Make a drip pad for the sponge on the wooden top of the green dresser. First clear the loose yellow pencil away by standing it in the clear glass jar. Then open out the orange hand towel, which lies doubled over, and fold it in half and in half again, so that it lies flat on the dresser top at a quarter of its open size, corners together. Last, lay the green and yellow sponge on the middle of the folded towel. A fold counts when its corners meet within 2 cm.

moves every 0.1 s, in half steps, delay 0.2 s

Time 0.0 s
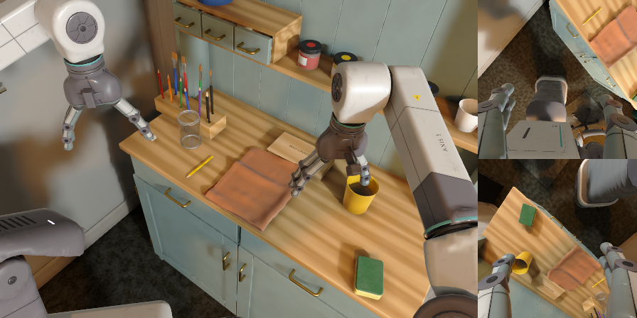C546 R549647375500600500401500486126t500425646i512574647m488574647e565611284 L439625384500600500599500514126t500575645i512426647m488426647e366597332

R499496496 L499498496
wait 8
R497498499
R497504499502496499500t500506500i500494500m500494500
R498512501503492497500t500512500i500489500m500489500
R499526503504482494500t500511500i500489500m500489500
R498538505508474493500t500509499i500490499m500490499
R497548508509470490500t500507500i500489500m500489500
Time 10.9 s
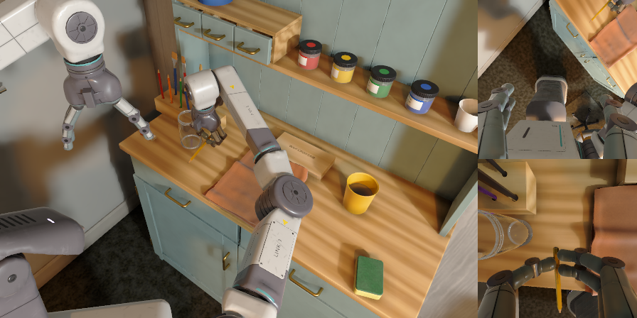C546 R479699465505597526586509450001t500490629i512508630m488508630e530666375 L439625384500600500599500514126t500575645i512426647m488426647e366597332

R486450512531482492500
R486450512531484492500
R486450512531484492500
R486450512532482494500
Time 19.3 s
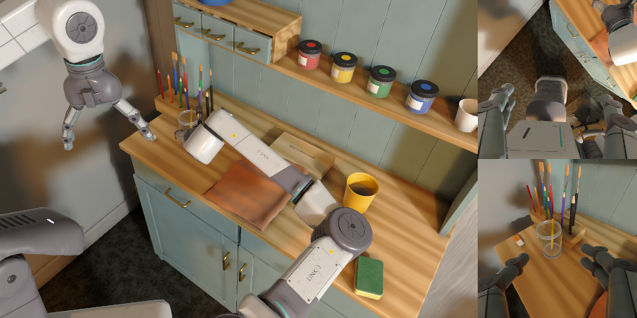C546 R474691460486558580598500517073t500450646i512540647m488540647e557672357 L439625384500600500599500514126t500575645i512426647m488426647e366597332

R519512473473502496500t500509500i500495500m500495500
R519510473473500496500t500509500i500495500m500495500
R520512475472500494500t500512500
R523514476474502493500t500502499i500497499m500497499
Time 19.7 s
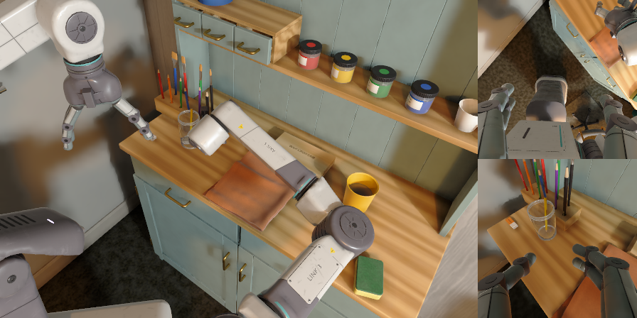C546 R478694455489572568599500517054t500460646i512531647m488531647e557670357 L439625384500600500599500514126t500575645i512426647m488426647e366597332

R523518478472502494500t500504499i500495499m500495499
R525522481473502496500t500504500i500499500m500499500
R524528484473502496500t500504500i500499500m500499500
R526530485472502494500t500501500i500502500m500502500
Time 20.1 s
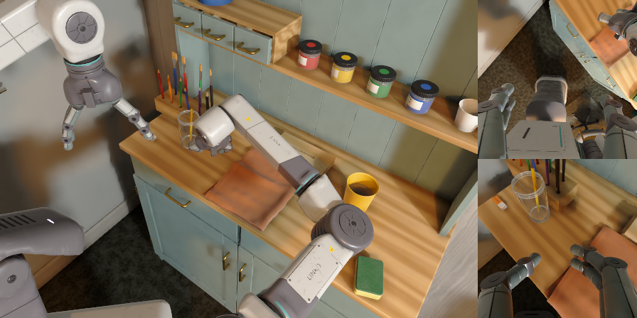C546 R484699449493586550599499516041t500468645i512526646m488526646e556670358 L439625384500600500599500514126t500575645i512426647m488426647e366597332

R527530487472500494500t500502500
R527530487472500494500
R527532487474502493500
R527530487474502495500
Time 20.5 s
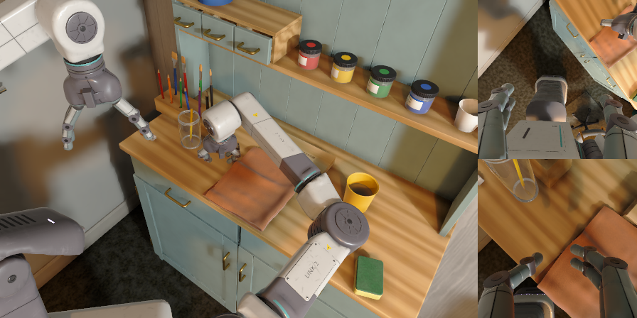C546 R489706447496594534599499515041t500470645i512528646m488528646e555670359 L439625384500600500599500514126t500575645i512426647m488426647e366597332

R527530487474502495500
R527530487472502494500
R523530488476500494500
R518530491481500497500
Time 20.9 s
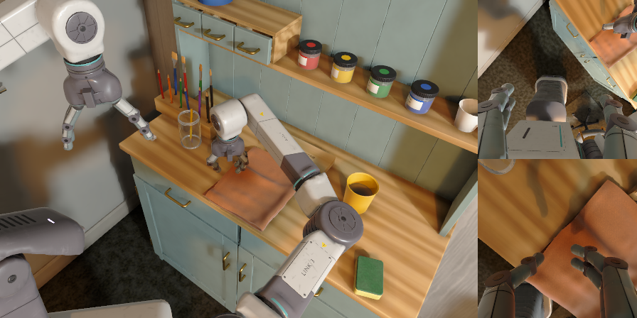C546 R496713444500599514599498514040t500471645i512528646m488528646e553671361 L439625384500600500599500514126t500575645i512426647m488426647e366597332

R510528494488500498500
R504524494495502498500
R502518495
R501510497499500498500
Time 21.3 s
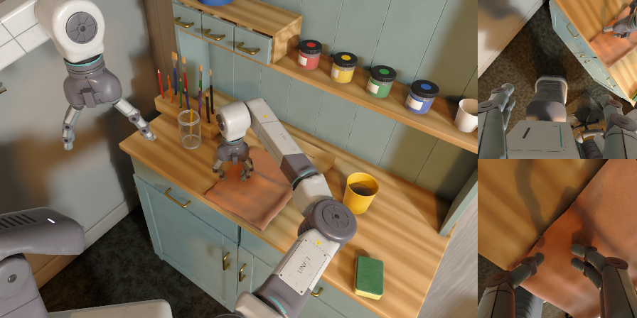C546 R499721442502600501599498514040t500471645i512528646m488528646e550673363 L439625384500600500599500514126t500575645i512426647m488426647e366597332

R499504498
R497500499500500500500
Rt500499500
hold
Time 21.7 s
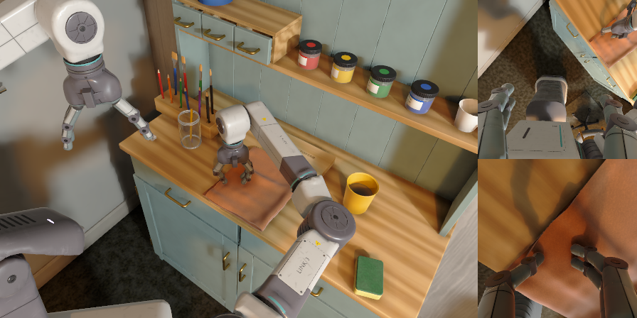C546 R499723442503600501599497514039t500471645i512528646m488528646e550674363 L439625384500600500599500514126t500575645i512426647m488426647e366597332

Ri500500501m500500501
R497500499
R492500501
R483500507
R474502515t500499501
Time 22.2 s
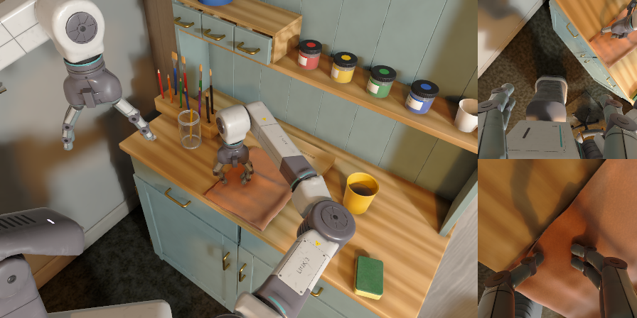C546 R499723442503600501599497514040t500471645i512528647m488528647e549674363 L439625384500600500599500514126t500575645i512426647m488426647e366597332

R464502519i500499500m500499500
R457502522500500500500
R454502525
R454502525t500497501
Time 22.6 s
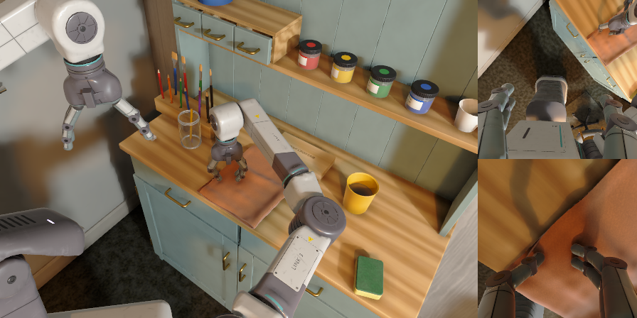C546 R493723446503600500599497514039t500472645i512529647m488529647e543674368 L439625384500600500599500514126t500575645i512426647m488426647e366597332

R453502523i500499499
R451502524m500499499
R456502524i500499499
R459502521i500499500
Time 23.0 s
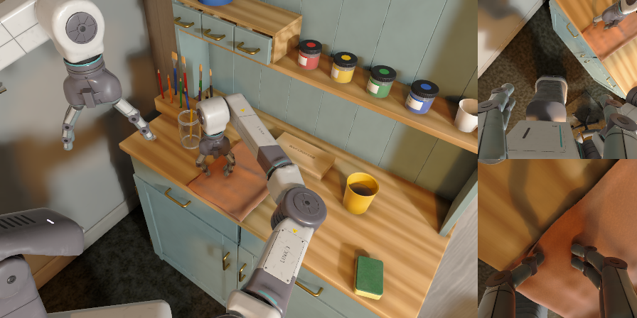C546 R483723452503600500599497514039t500472646i512528646m488528647e533673373 L439625384500600500599500514126t500575645i512426647m488426647e366597332

R467502515t500497500
R478502509
R487502505t500496500
hold
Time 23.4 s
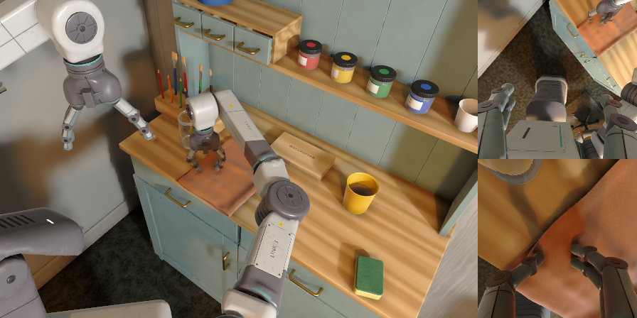C546 R477723456503600500599497514039t500471645i512528646m488528646e526672376 L439625384500600500599500514126t500575645i512426647m488426647e366597332

Rm500500501
hold
Rt500499500
R497496497t500504500i500497500m500497500
R494488496499500498500t500505499i500496499m500496499
R485476489501500493500t500505499i500496499
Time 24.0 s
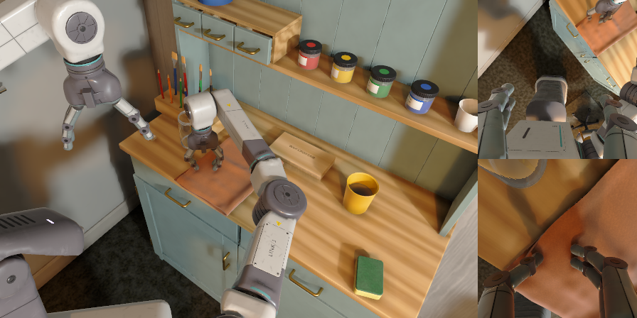C546 R477723456503600500599497514039t500471645i512528646m488527647e525672376 L439625384500600500599500514126t500575645i512426647m488426647e366597332

R471462477503500486500t500505499i500496499m500496499
R456458466504500479500i500497500
R439460455504500473500t500503500i500497500m500497500
R445472460502500473500t500497501i500502501m500502501
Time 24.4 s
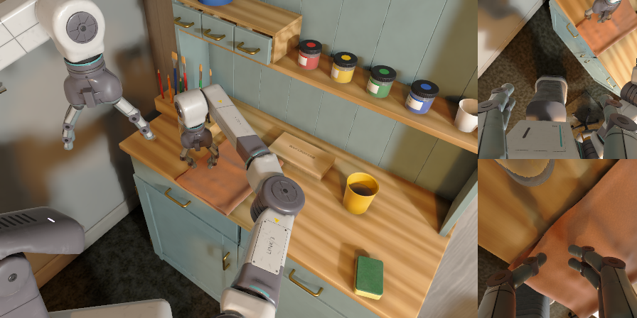C546 R473718453510600502599490514030t500476644i512523645m488523646e524670377 L439625384500600500599500514126t500575645i512426647m488426647e366597332

R470486478
R495496493500500496500
R504498499
hold
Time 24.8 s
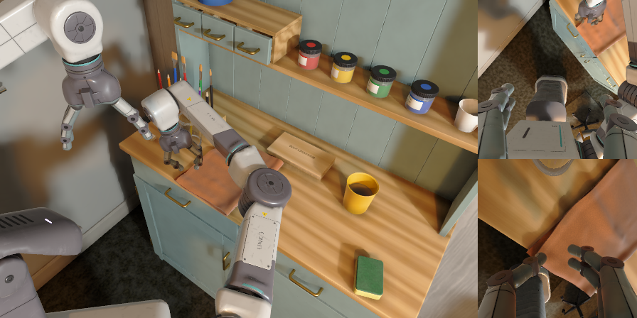C546 R464713447524597503596476513032t500475645i512524646m488524647e517666379 L439625384500600500599500514126t500575645i512426647m488426647e366597332

hold
R490492491500500496500
R481490486501500491500
R470486478503500486500e468484506
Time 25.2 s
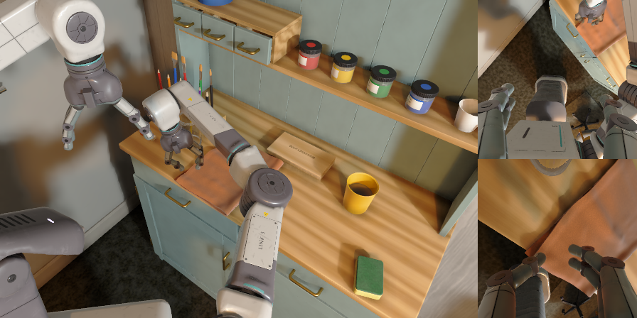C546 R464713447525597503596475513033t500474645i512525646m488525647e517666379 L439625384500600500599500514126t500575645i512426647m488426647e366597332

R465482473504500483500e462472507
R469482476503500486500e464472506
R477486481500500489500e469480504
R489494489500500494500
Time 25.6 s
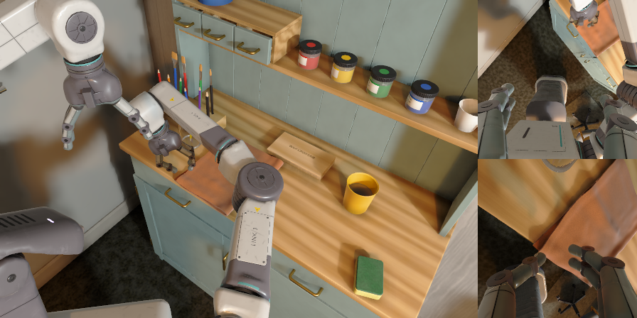C546 R458710443535594506593465513033t500474645i512525646m488525647e511661380 L439625384500600500599500514126t500575645i512426647m488426647e366597332

hold
hold
hold
hold
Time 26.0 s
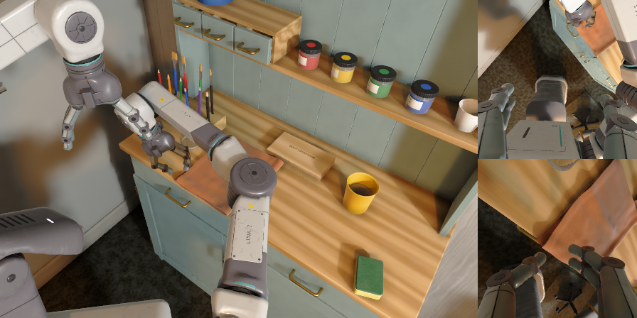C546 R457710442537593505592462513033t500474645i512525646m488525647e509659380 L439625384500600500599500514126t500575645i512426647m488426647e366597332

hold
hold
R499500498
hold
hold
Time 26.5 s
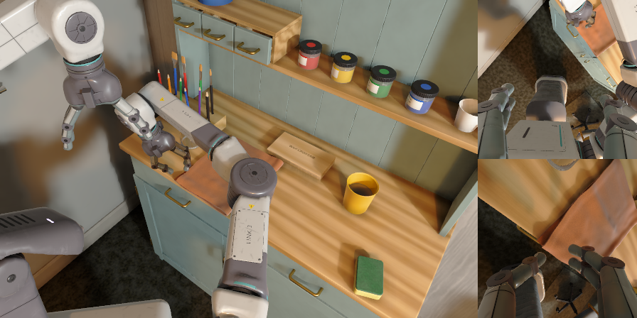C546 R457710442537593505592462513033t500474645i512525646m488525647e509659380 L439625384500600500599500514126t500575645i512426647m488426647e366597332

hold
R495510498e489500500
R490526497e486500501
R489538500e485508500
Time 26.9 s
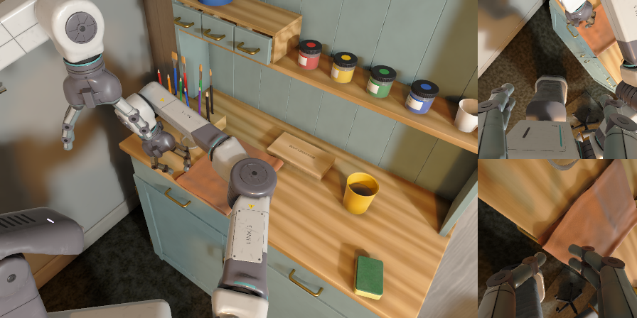C546 R457711442537593505592462513033t500474645i512525646m488525647e509660380 L439625384500600500599500514126t500575645i512426647m488426647e366597332

R491544499
R497534499501500502500
R506524498
R515506500
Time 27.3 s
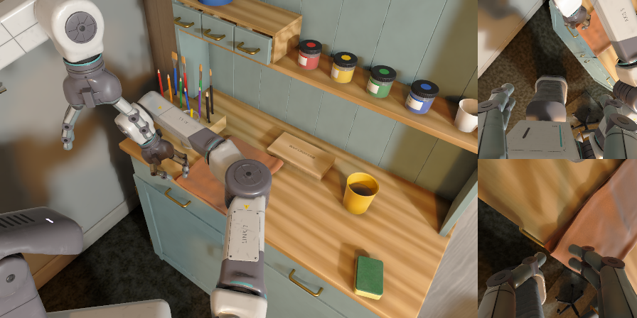C546 R455720442537593505592462513033t500474645i512525646m488525647e508662380 L439626384500600500599500514126t500575645i512426647m488426647e366597332

R517498500
R515492500
R510494498
R506494498
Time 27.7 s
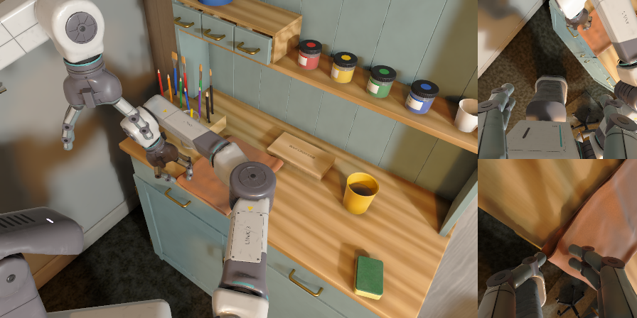C546 R458721443537593505592463513033t500474645i512525646m488525647e510662380 L439625384500600500599500514126t500575645i512426647m488426647e366597332

hold
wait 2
Rt500504500i500496500m500495500
hold
Ri500495500m500495500
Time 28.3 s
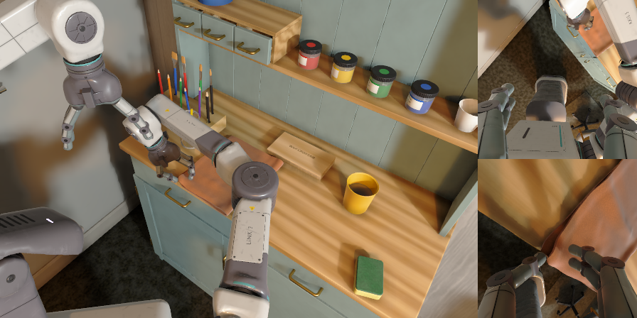C546 R459721443537593505592463513033t500474645i512525646m488525647e511662380 L439625384500600500599500514126t500575645i512426647m488426647e366597332

Rt500504500i500496500m500495500
Ri500496500m500495500
Rt500504500i500496500m500495500
Rt500504500i500496500m500495500
Ri500496500m500495500
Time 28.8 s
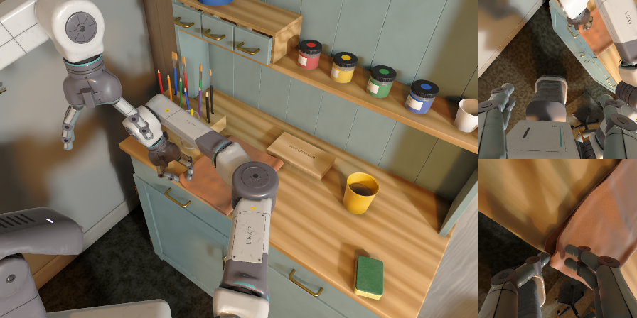C546 R459721443537593505592463513020t500480645i512518646m488517647e511662380 L439625384500600500599500514126t500575645i512426647m488426647e366597332

Rt500504500i500496500m500495500
Rt500504501i500495500m500495500
Ri500495500m500495500
Rt500504500i500495500m500494500
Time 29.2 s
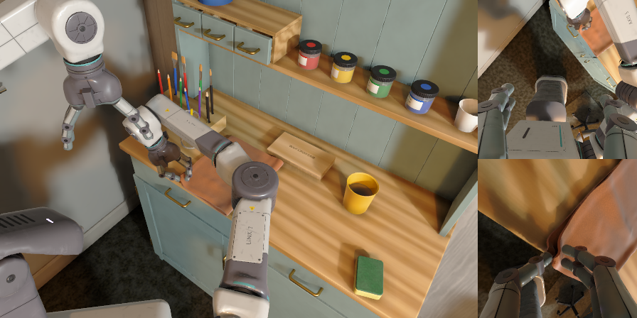C546 R459721443537593505592463513012t500484645i512514646m488512647e511662380 L439625384500600500599500514126t500575645i512426647m488426647e366597332

Rt500506500i500495500m500494500
Ri500495500m500494500
Rt500506500i500495500m500493499
Rt500507499i500494500
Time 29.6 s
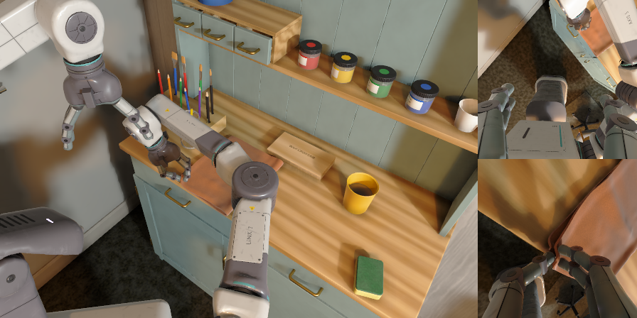C546 R459721443537593505592463513002t500488646i512509647m488506648e511662380 L439625384500600500599500514126t500575645i512426647m488426647e366597332

Rt500503498i500493499
Rt500506498i500496499
Rt500510496i500494497m500491496
Rt500514495i500493496m500489495
Rt500514494i500491496m500488495
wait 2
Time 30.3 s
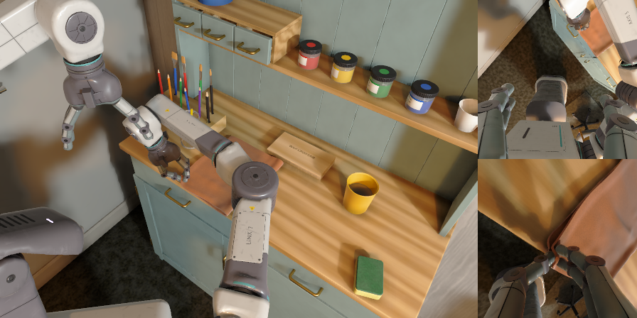C546 R459721443537593505592463513000t500489647i512506647m488505648e511662380 L439625384500600500599500514126t500575645i512426647m488426647e366597332

R502486495
R505474491500502500500
R512452487501504502500
R521436483503508503500
R528426478505516507500e537462490
R531426475505522513500i500492496e545450484
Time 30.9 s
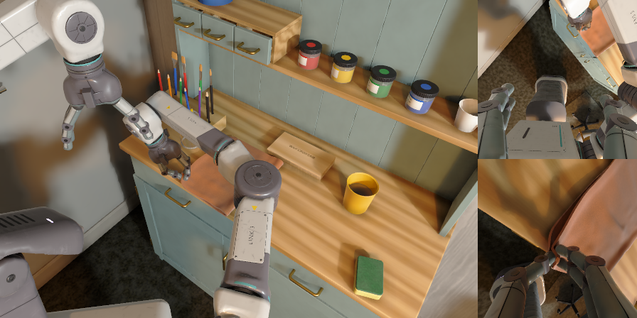C546 R461714441536593505593464511000t500489647i512505647m488505648e516658379 L439625384500600500599500514126t500575645i512426647m488426647e366597332

R536428471507526517500e558452477
R540432467507528519500
R547442462507530519500
R555446459507530519500
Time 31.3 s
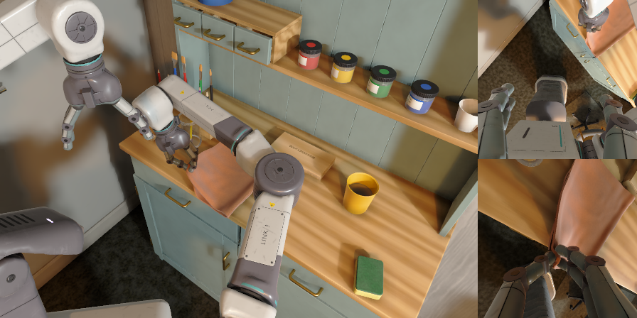C546 R467701437529596505596471496000t500489647i512505647m488505648e525650376 L439625384500600500599500514126t500575645i512426647m488426647e366597332

R559454455507530519500
R563458449509530518500
R566468445509530516500
R572476443507530519500
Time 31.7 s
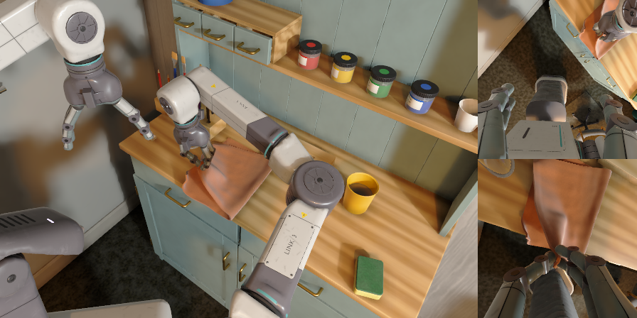C546 R481689427514599507595488471000t500489647i512505647m488505648e547649364 L439625384500600500599500514126t500575645i512426647m488426647e366597332

R574486442507530519500
R576496442507530519500
R575504440507528519500
R577514439507530519500
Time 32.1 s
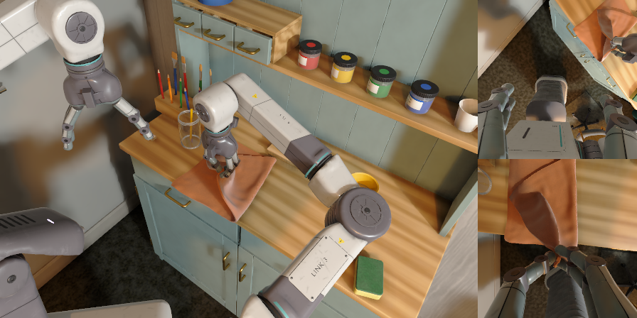C546 R496685415503599512587503450000t500489647i512505647m488505648e566653347 L439625384500600500599500514126t500575645i512426647m488426647e366597332

R575524440507530519500
R573530441507530519500
R568538445507530519500
R565546448507530519500
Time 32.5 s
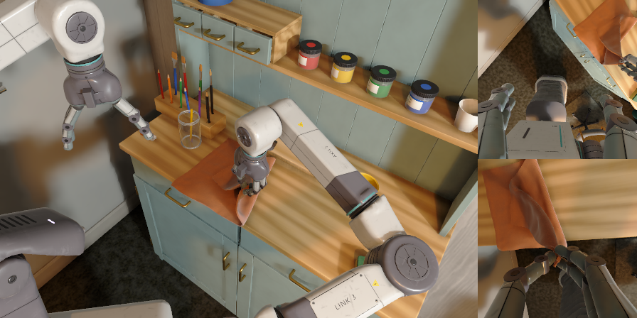C546 R512690403492598519572518433000t500489647i512504647m488505648e580659322 L439625384500600500599500514126t500575645i512426647m488426647e366597332

R558552451507528519500
R555558454509528518500
R550566458509530518500e498514387
R542566464509530518500e490512400
